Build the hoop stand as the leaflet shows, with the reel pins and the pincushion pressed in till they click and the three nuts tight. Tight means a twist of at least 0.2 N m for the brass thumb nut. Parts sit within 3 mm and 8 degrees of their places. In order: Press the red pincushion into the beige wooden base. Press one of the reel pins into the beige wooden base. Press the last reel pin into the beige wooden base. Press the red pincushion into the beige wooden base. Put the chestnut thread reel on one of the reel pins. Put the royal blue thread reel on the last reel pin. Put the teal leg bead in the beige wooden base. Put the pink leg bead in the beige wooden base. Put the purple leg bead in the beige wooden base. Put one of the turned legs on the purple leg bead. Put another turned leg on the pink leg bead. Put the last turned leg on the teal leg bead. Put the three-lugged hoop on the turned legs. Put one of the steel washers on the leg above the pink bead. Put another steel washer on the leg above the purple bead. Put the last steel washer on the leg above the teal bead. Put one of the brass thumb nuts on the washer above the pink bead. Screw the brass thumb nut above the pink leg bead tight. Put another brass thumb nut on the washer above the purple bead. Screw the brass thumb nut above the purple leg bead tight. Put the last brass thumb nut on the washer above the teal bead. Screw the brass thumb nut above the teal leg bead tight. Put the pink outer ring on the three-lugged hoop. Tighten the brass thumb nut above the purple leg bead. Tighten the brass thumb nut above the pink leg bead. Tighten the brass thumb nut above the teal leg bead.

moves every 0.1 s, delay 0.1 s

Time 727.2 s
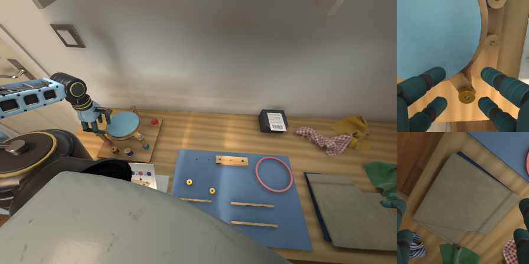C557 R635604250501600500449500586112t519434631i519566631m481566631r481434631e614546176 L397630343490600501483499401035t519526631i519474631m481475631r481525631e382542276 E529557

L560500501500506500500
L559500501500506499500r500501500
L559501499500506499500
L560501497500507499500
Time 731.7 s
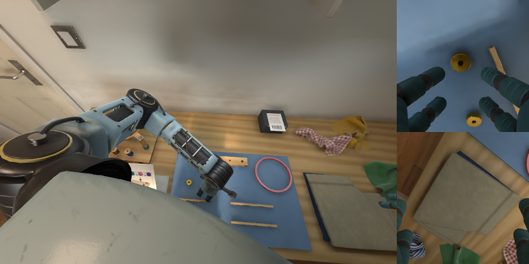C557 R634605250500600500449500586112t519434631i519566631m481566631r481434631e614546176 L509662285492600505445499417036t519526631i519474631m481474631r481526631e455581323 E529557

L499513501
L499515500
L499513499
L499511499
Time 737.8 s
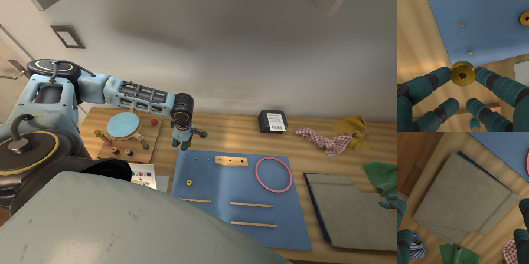C557 R635605250500600500449500586112t519434631i519566631m481566631r481434631e614546175 L482637328493600502463499407021t519518630i519481630m481488628r481511628e414556322 E529557

L453490531501488501500
L451489532500488500500
L450488533500487500500
L450488533500487500500
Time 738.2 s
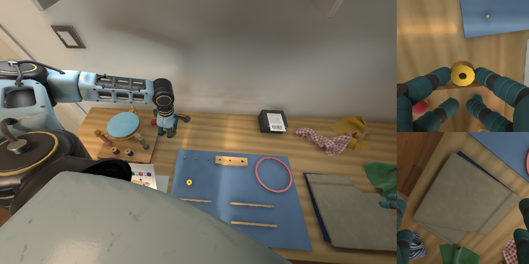C557 R635605250500600500449500586112t519434631i519566631m481566631r481434631e614546176 L466633340492600501477499403020t519518630i519481630m481488628r481511628e402552314 E529557

L451488532501487501500
L452488531501488501500
L452489529501489501500
L453491529500490501500
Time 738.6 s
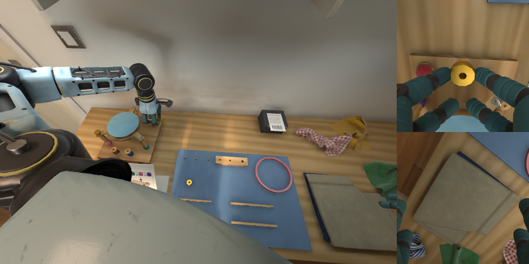C557 R635605250500600500449500586112t519434631i519566631m481566631r481434631e614546176 L448629352492600500493499400020t519518630i519481630m481488628r481511628e396549307 E529557

L456494528500492501500
L461496528500495500500
L464498527501497500500
L467500526
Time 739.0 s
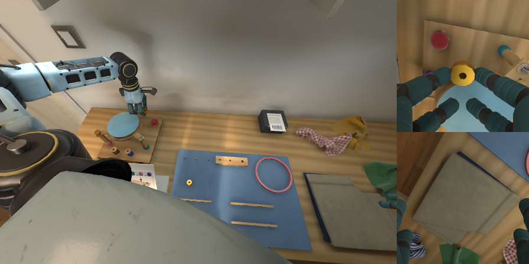C557 R635605250500600500449500586112t519434631i519566631m481566631r481434631e614546176 L433627362492600498504498400020t519518630i519481630m481488628r481511628e394548305 E529557

L467502525
L467503524
L468503523
L469504522
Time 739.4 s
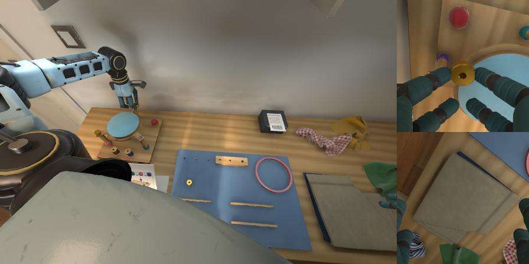C557 R635605250500600500449500586112t519434631i519566631m481566631r481434631e614546176 L421627372493600499505499400020t519518630i519481630m481488628r481511628e395549306 E529557

L474505518
L480506513
L487507509e506500508
L491508506
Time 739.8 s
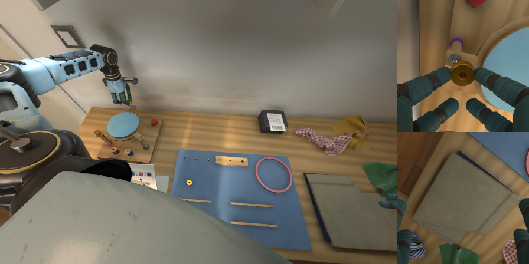C557 R635605250500600500449500586112t519434631i519566631m481566631r481434631e614546175 L411629379493600499505499400020t519518630i519481630m481488628r481511628e398551309 E529557

L496506504
L499505501
hold
hold
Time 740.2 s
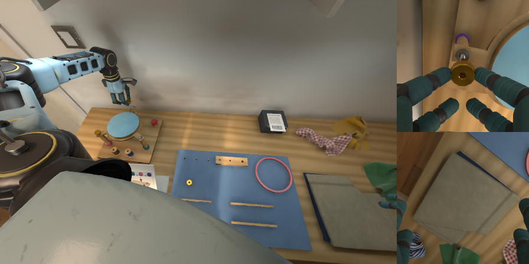C557 R635605250500600500449500586112t519434631i519566631m481566631r481434631e614546175 L409632381492600499505499400020t519518630i519481630m481488628r481511628e400551311 E529557

hold
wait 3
L501499498
hold
hold
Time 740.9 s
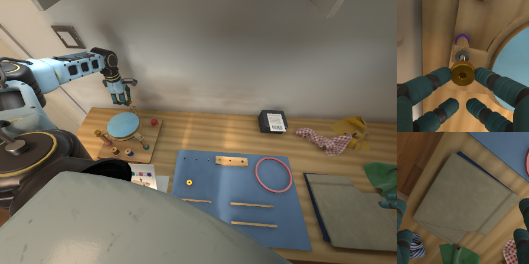C557 R635605250500600500449500586112t519434631i519566631m481566631r481434631e614546175 L409633381492600499505500400020t519518630i519481630m481488628r481511628e400551311 E529557

hold
L500502499
L500505500
L501507500
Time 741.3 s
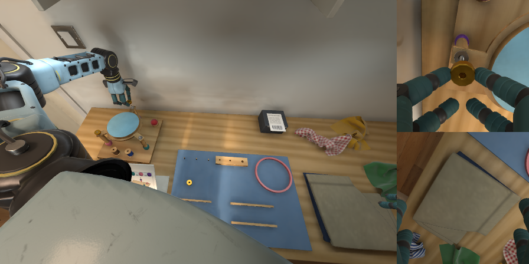C557 R635605250500600500449500586112t519434631i519566631m481566631r481434631e614546175 L409633381492600499505500400020t519518630i519481630m481488628r481511628e400551311 E529557

L501507500
L501507499
L500506498
hold
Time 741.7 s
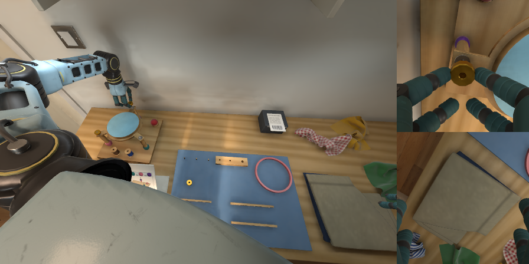C557 R635605250500600500449500586112t519434631i519566631m481566631r481434631e614546175 L409636381492600499505499400020t519518630i519481630m481488628r481511628e401552312 E529557

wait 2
L500500500
L499501500
L500502499
L500502499
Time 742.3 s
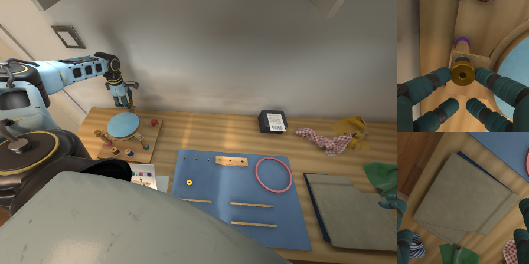C557 R635605250500600500449500586112t519434631i519566631m481566631r481434631e614546175 L409637381492600499505500400020t519518630i519481630m481488628r481511628e401552313 E529557

L501503499
L500503499
L500504498
L499504498
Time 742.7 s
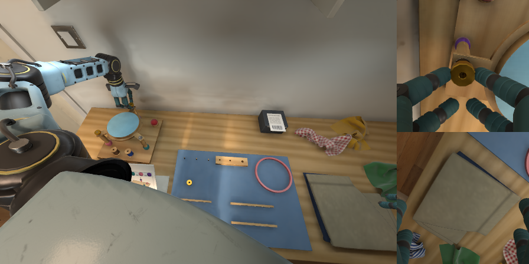C557 R635605250500600500449500586112t519434631i519566631m481566631r481434631e614546175 L410638381492600499505500400020t519518630i519481630m481488628r481511628e402553313 E529557

L499505499
L499504499
L500503499
hold
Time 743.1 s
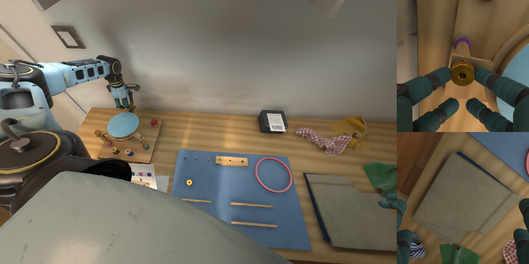C557 R635605250500600500449500586112t519434631i519566631m481566631r481434631e614546175 L409640381492600499505499400020t519518630i519481630m481488628r481511628e402553313 E529557

hold
hold
L500500500500506500500
L500500501500512500500
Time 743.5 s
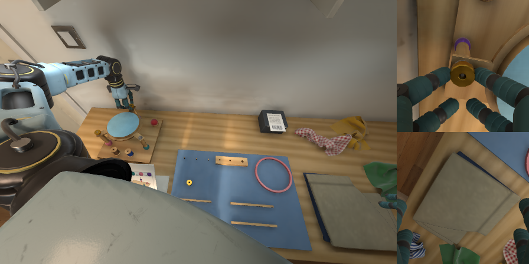C557 R635605250500600500449500586112t519434631i519566631m481566631r481434631e614546176 L409640381492600499504500400020t519518630i519481630m481488628r481511628e402553313 E529557

L500500502500520500500
L500500504500526500500
L500500504500530500500
L501500504500531501500
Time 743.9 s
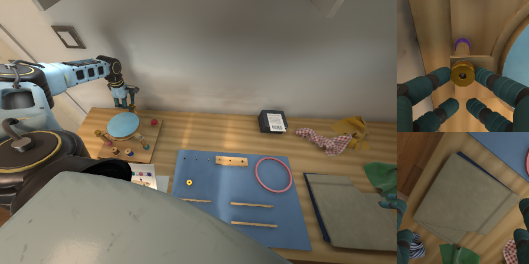C557 R635605250500600500449500586112t519434631i519566631m481566631r481434631e614546176 L409640383493600501479500402020t519518630i519481630m481488628r481511628e402553314 E529557

L501500504500531501500
L502500504500531500500
L502500504500530500500
L503499503500530500500
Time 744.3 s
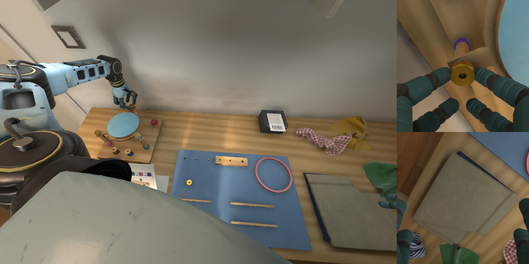C557 R635605250500600500449500586112t519434631i519566631m481566631r481434631e614546176 L410640385493600504443499418020t519518630i519481630m481488628r481511628e403554314 E529557

L504500503501530500500
L505500503501531500500
L504500502500531500500e502498502
L504499502500531500500e502497502
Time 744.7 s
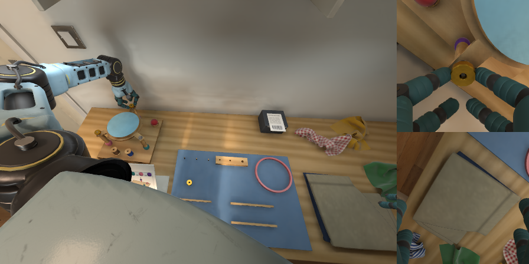C557 R635605250500600500449500586112t519434631i519566631m481566631r481434631e614546176 L411640386495600506416499445020t519518630i519482630m481488628r481511628e403554314 E529557

L504499501500530500500
L504500501500530500500
L504500500500530500500
L504500500500531500500
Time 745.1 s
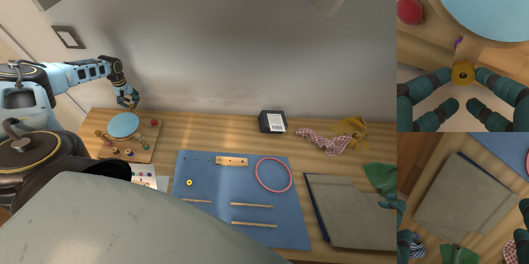C557 R635605250500600500449500586112t519434631i519566631m481566631r481434631e614546176 L412640387498600507402499481020t519518631i519482630m481488628r481511628e403554314 E529557

L504500499500531500500
L504501499500531500500
L504501498501530500500
L504501498501530500500
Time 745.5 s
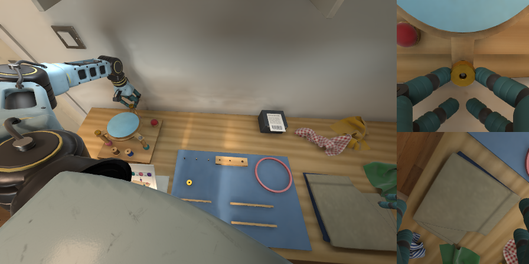C557 R635605250500600500449500586112t519434631i519566631m481566631r481434631e614546176 L414640388501600507402499519020t519518630i519482630m481488628r481511628e403554314 E529557

L504501497500530500500
L503501496500531500500
L503501496500531500500
L503500496500531499500
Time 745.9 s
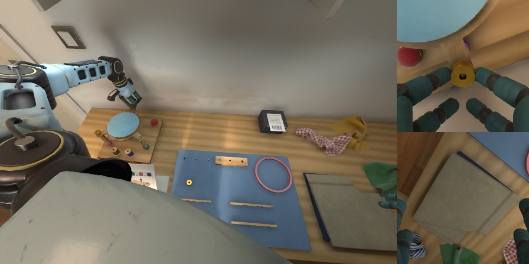C557 R635605250500600500449500586112t519434631i519566631m481566631r481434631e614546176 L416640387503600507416499555020t519518630i519482630m481488628r481511628e403554314 E529557

L502500496500531500500
L502501495500530500500
L502501495500530500500
L502501495500530500500
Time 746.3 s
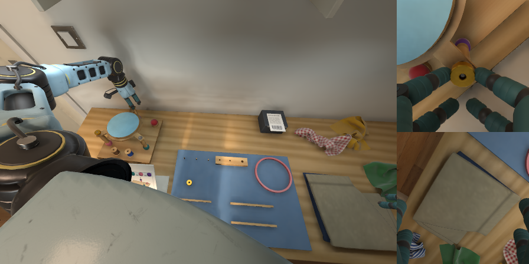C557 R635605250500600500449500586112t519434631i519566631m481566631r481434631e614546176 L418640386506600505443499582020t519518630i519481630m481488628r481511628e402554314 E529557

L502501495500531500500
L501500495500530500500
L501500495500526499500
L500500496500520499500e501498502
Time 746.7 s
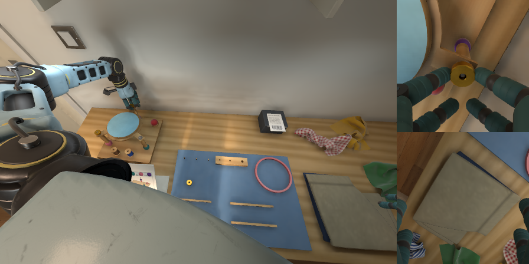C557 R635605250500600500449500586112t519434631i519566631m481566631r481434631e614546176 L419640385507600502477499597020t519518630i519481630m481488628r481511628e402555313 E529557

L500500498500512500500
hold
hold
hold
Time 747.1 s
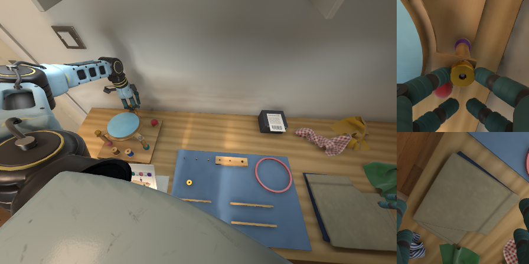C557 R635605250500600500449500586112t519434631i519566631m481566631r481434631e614546176 L419641384507600501491499600021t519518630i519481630m481488628r481511628e402554314 E529557

Lt500497499i500506498
Lt500499500i500502500
Lt500501500i500499500m500499500r500501500
Lt500503500i500497500m500497500r500503500
Lt500505500i500496500m500495500r500505500
hold
Lt500502500i500499500m500495501r500506501
Lt500501500i500499500m500494502r500506502
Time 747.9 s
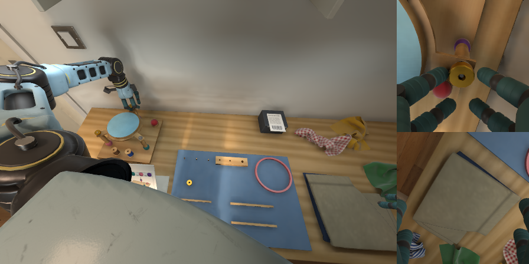C557 R635605250500600500449500586112t519434631i519566631m481566631r481434631e614546175 L419641384508600501491499600029t519523631i519477631m481484628r481515628e403554314 E529557

Lm500494502r500506502
Lm500495502r500505502
Lt500501500i500499500m500496501r500504501
hold
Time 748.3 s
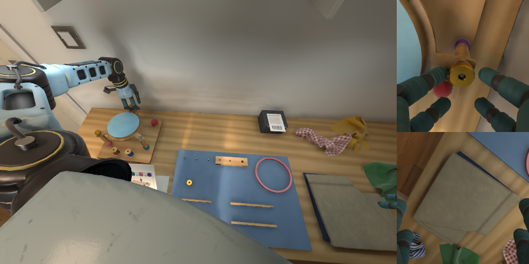C557 R635605250500600500449500586112t519434631i519566631m481566631r481434631e614546175 L419641384508600501491499600031t519524631i519476631m481478630r481522630e403554314 E529557

hold
hold
L500500500500492500500
L499500501500482500500
L498500503500469500500
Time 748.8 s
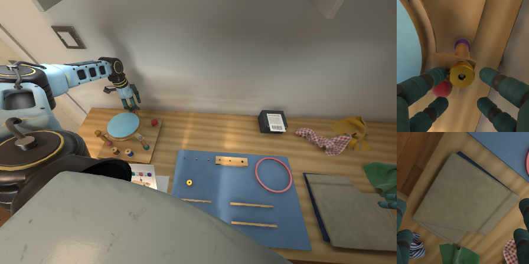C557 R635605250500600500449500586112t519434631i519566631m481566631r481434631e614546175 L419641384508600501489499599032t519524631i519476631m481476631r481524631e403554314 E529557

L498500504500461500500
L497500505500456500500
L496499505500455500500
L495499504500454500500
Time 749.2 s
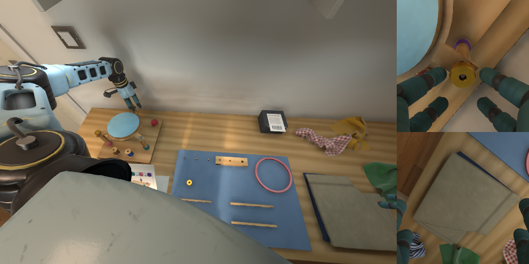C557 R635605250500600500449500586112t519434631i519566631m481566631r481434631e614546175 L418641386506600504447500585032t519524631i519476631m481476631r481524631e403555314 E529557

L494498503500454500500
L493499502501454500500
L492499502501454500500
L492499501500454500500e501497502
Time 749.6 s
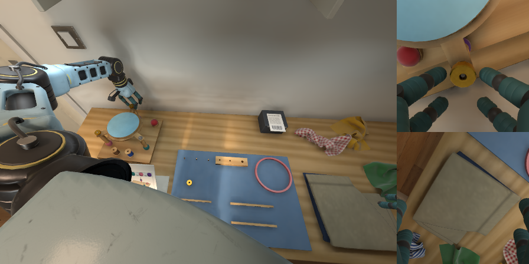C557 R635605250500600500449500586112t519434631i519566631m481566631r481434631e614546175 L416641387503600507410500543032t519524631i519476631m481476631r481524631e403555314 E529557

L493499500500455500500e502497503
L493499499500455500500
L494499497500454500500
L494500496500454500500
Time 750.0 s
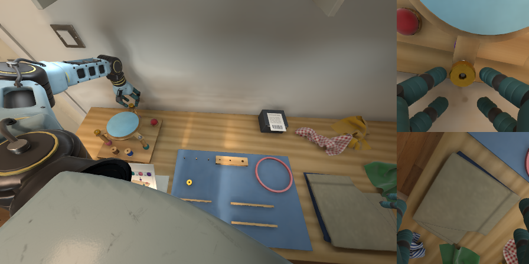C557 R635604250500600500449500586112t519434631i519566631m481566631r481434631e614546175 L413640388498600508401500487032t519524631i519476631m481476631r481524631e403553314 E529557

L494499495500454500500
L495499494500454500500
L496499494500454500500
L496500493500455500500
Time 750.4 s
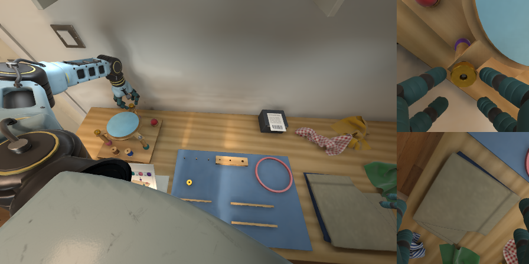C557 R635604250500600500449500586112t519434631i519566631m481566631r481434631e614546175 L411640386495600505424499435032t519524631i519476631m481476631r481524631e403553314 E529557

L496500493500455500500
L497500492500454500500
L498499492500455500500
L499499493500461500500
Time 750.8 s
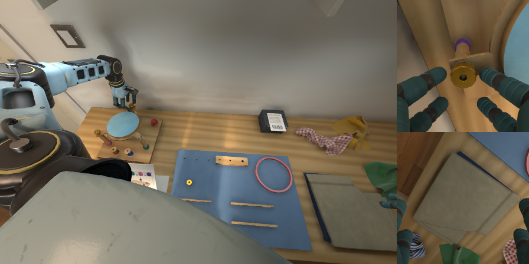C557 R635604250500600500449500586112t519434631i519566631m481566631r481434631e614546175 L409640383492600502472499404032t519524631i519476631m481476631r481524631e403553314 E529557

L500499494500470500500e501497501
L500499496500482500500
hold
hold
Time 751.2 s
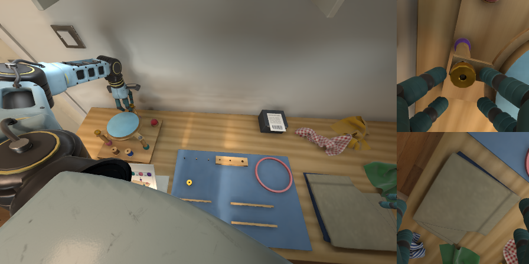C557 R635605250500600500449500586112t519434631i519566631m481566631r481434631e614546175 L410640381492600498512499401032t519524631i519476631m481476631r481524631e403553314 E529557

hold
Lt500496500i500504500m500504500r500496500
hold
Lt500496500i500504500r500496500
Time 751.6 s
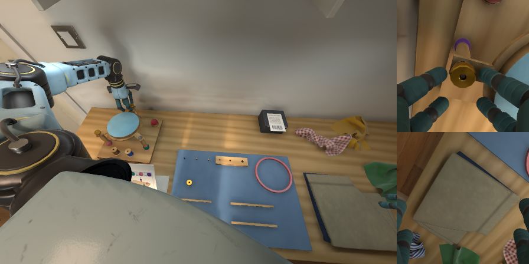C557 R635605250500600500449500586112t519434631i519566631m481566631r481434631e614546175 L409640381492600498513499401029t519522631i519477631m481478631r481522631e403553314 E529557

Lt500496500i500504500m500504500r500496500
Lt500496500i500504500m500504500r500496500
Lt500501500i500504500r500496500
L500500499500501500500i500499500m500504500r500496500
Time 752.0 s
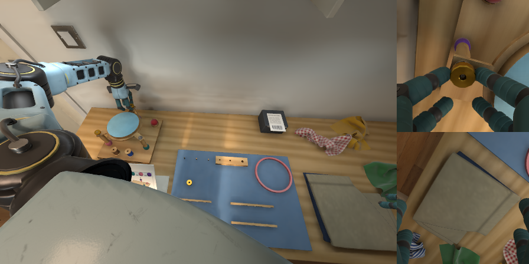C557 R635605250500600500449500586112t519434631i519566631m481566631r481434631e614546175 L409640381492600498513499401022t519519631i519481631m481482631r481518631e403553314 E529557

L500500501500508500500m500504500r500496500
L500500502500518500500r500496501
L500499503500530500500m500504500r500496500
L500499504500538500500t500501500m500504500r500495500
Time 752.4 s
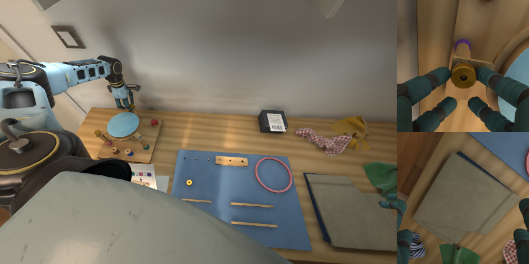C557 R635605250500600500449500586112t519434631i519566631m481566631r481434631e614546175 L409640382492600499499499400025t519521631i519480631m481486631r481513631e403553314 E529557

L501499505500543500500r500495500
L502499506501545500500m500504500r500495500
L503499506501545500500m500504500r500495500
L503499505500545500500r500496500
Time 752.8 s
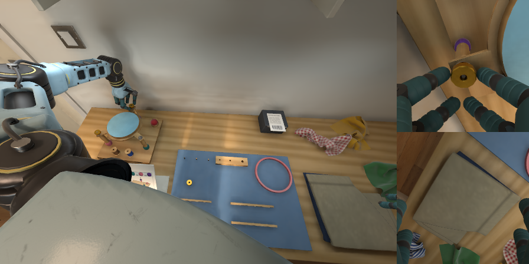C557 R635605250500600500449500586112t519434631i519566631m481566631r481434631e614546175 L410640384493600504449499414026t519522631i519479631m481490631r481508631e403554314 E529557

L504500504500545500500m500504500r500497500
L505500503500546500500m500504500
L506500503500546500500t500498500i500504499m500503499r500495498
L507499502500545500500t500494499i500510497m500509496r500489495e502498502
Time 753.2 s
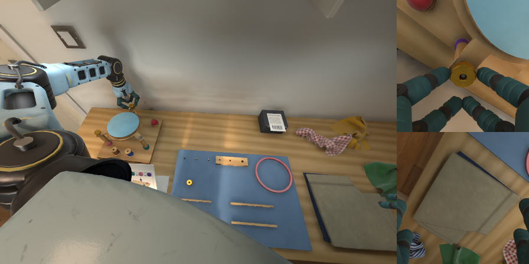C557 R635605250500600500449500586112t519434631i519566631m481566631r481434631e614546175 L411641387496600507410499456026t519522631i519479631m481493631r481506632e403554314 E529557

L507499501500545500500t500496500i500504500m500503499r500498499
L507499500500545500500t500499500i500501500r500497499
L506499499500545500500t500496499i500507498m500509497r500491496
L506500498500545500500t500492497i500513495m500514493r500485493
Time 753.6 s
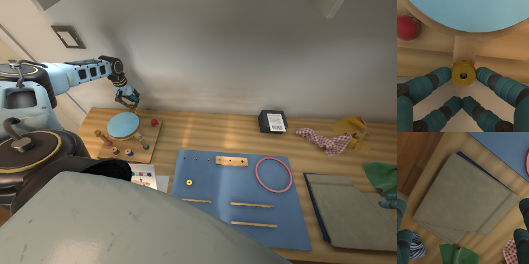C557 R635605250500600500449500586112t519434631i519566631m481566631r481434631e614546175 L414641388500600508401499511023t519520631i519481631m481493631r481506632e403554314 E529557

L505500497500545500500t500492497i500515494m500515492r500484492
L505500496500546500500t500492497i500515494m500516492
L505499495500546500500r500484492
L504499494500546499500t500493498
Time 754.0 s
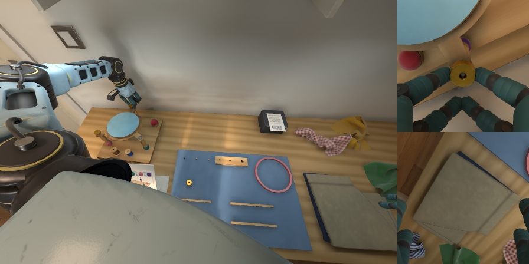C557 R635605250500600500449500586112t519434631i519566631m481566631r481434631e614546175 L417641387504600506422499563020t519518630i519482631m481494631r481505631e403554314 E529557

L503499493500545499500
L502499493500544500500
L501499494501538500500
L500499495501530500500
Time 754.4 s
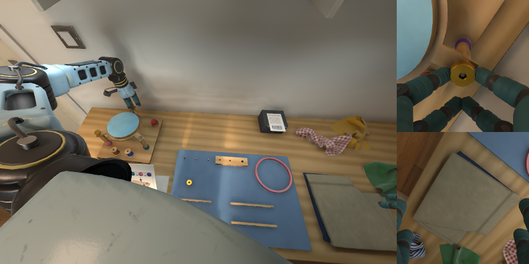C557 R635605250500600500449500586112t519434631i519566631m481566631r481434631e614546175 L419641385507600503467500594020t519518630i519482631m481494631r481505631e403555314 E529557

L499499497500518500500
L499500499500509500500
hold
hold
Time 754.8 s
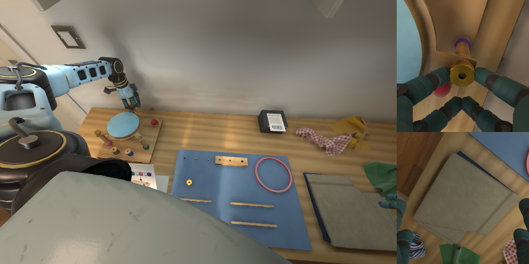C557 R635605250500600500449500586112t519434631i519566631m481566631r481434631e614546176 L419641384508600501488500599020t519517630i519481631m481494631r481505631e403555314 E529557

hold
Lt500495498i500512496m500512494r500488494
Lt500498499i500504499m500504498r500496498
Lt500501500i500499500m500499500r500501500
Lt500503500i500497500m500497500r500503500
L499499499t500505501i500496500m500495500r500505500
Lt500509501i500491500m500484500r500518500
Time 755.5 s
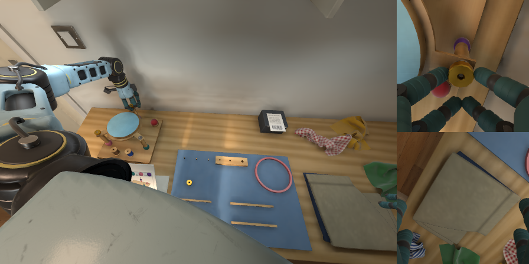C557 R635605250500600500449500586112t519434631i519566631m481566631r481434631e614546176 L419641384508600501488500599025t519519630i519478631m481491631r481507632e403555314 E529557

Lt500505501i500493500
Lt500501500i500498500r500513499
Li500503500
Lt500499500
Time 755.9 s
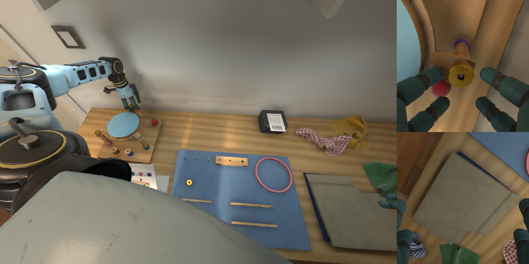C557 R635605250500600500449500586112t519434631i519566631m481566631r481434631e614546175 L419641384508600501488499599036t519525631i519472631m481477631r481523631e403555313 E529557

L500500499500498500500
L500500500500491500500e502497503
L499500502500482500500
L499499503500471500500
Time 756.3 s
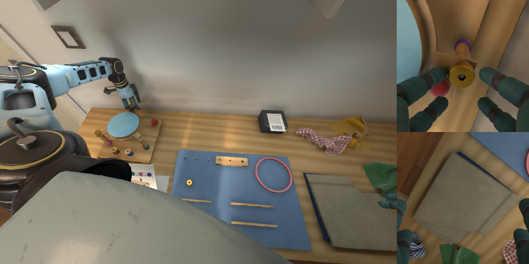C557 R635605250500600500449500586112t519434631i519566631m481566631r481434631e614546175 L419641384508600502482500598033t519524631i519475631m481476631r481525631e403555314 E529557

L498499504500462500500
L497499504500457500500
L496500504500455500500
L495500503500455500500
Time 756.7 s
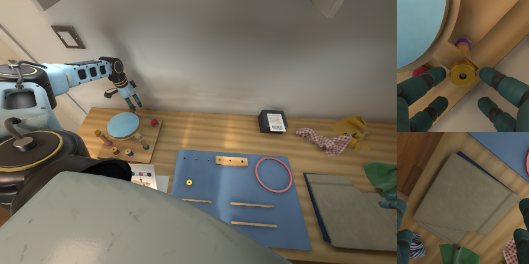C557 R635605250500600500449500586112t519434631i519566631m481566631r481434631e614546175 L418641386506600505439500580033t519524631i519475631m481476631r481525631e403554314 E529557

L494499503500455500500
L494498503500455500500
L493499502500455500500
L493499500500454500500
